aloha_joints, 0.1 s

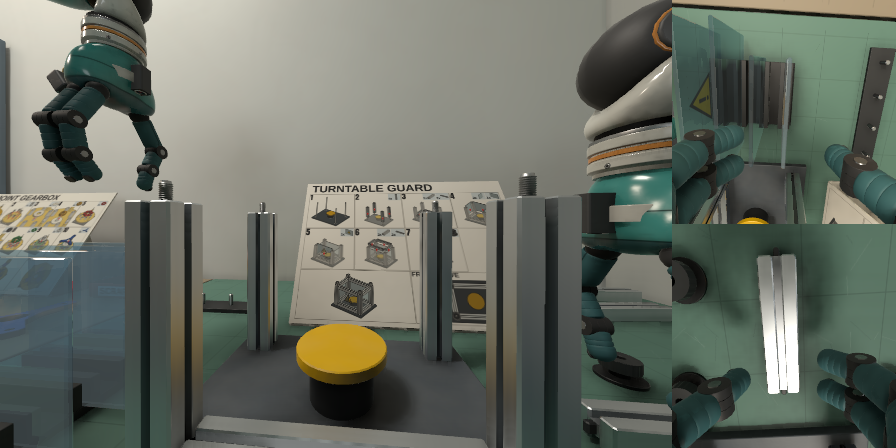R joints 103 81 -75 131 -82 83 73, 384 -211 64, 0 0 -100, -100 0 0, 46, tips 0 -32 145, 12 31 147, -12 31 147. L joints 139 90 -95 105 -64 98 43, 448 315 236, 0 0 -100, 100 1 0, 56, tips 0 37 145, 12 -35 146, -12 -36 147. Torso joints 419. Base. Head 6 0. Camera 191 9 173, 100 10 0, 10 -100 0
[2.425, 1.579, -1.665, 1.826, -1.120, 1.706, 0.747, 0.44, 0.000, 0.037, 0.145, 0.012, -0.035, 0.146, -0.012, -0.036, 0.147, 1.801, 1.411, -1.301, 2.282, -1.437, 1.457, 1.280, 0.36, 0.000, -0.032, 0.145, 0.012, 0.031, 0.147, -0.012, 0.031, 0.147, 0.419, 0.000, 0.000, 0.000, 0.097, 0.002]

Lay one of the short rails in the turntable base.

[2.424, 1.578, -1.665, 1.826, -1.120, 1.706, 0.747, 0.44, 0.000, 0.037, 0.145, 0.012, -0.035, 0.146, -0.012, -0.035, 0.147, 1.776, 1.399, -1.313, 2.283, -1.472, 1.438, 1.288, 0.36, 0.000, -0.032, 0.145, 0.012, 0.032, 0.147, -0.012, 0.031, 0.147, 0.419, 0.000, 0.000, 0.000, 0.097, 0.002]
